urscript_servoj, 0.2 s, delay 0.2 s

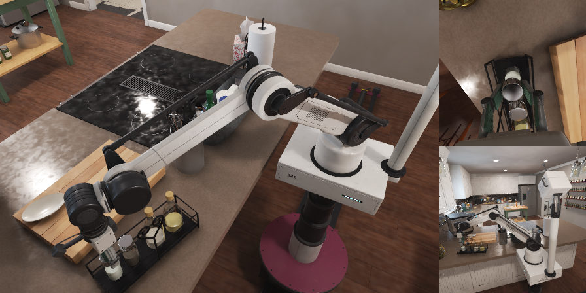R joints 33 57 110 0 90 -19, 755 -470 1034, 0 0 -100, -24 -97 0, 38. Torso joints 405. Camera 997 7 1882, -64 -34 -69, -47 88 0
servoj([0.5753, 0.9928, 1.9197, 0.0010, 1.5681, -0.3305])
rq_move(178)
set_torso([0.405])

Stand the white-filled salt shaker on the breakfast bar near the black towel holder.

servoj([0.5757, 0.9241, 1.7720, 0.0010, 1.5675, -0.3310])
rq_move(205)
